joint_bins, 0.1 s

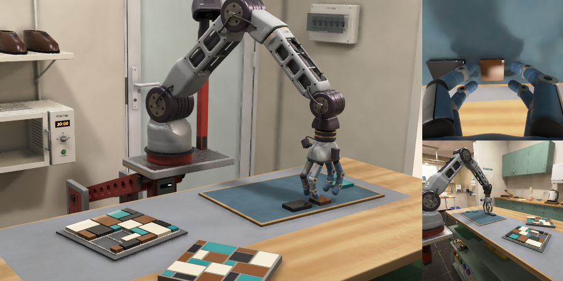R joints -14 39 96 0 46 -73, 860 142 45, 0 0 -100, 5 100 0, 55, tips 18 -36 147, 18 36 146, -18 36 147, -18 -36 147. Torso joints 405. Camera 1945 -1087 570, -77 59 -23, 60 80 2

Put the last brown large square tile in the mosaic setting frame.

128 130 128 128 126 128 113 128 128 128 128 128 128 128 128 128 128 128 128 128
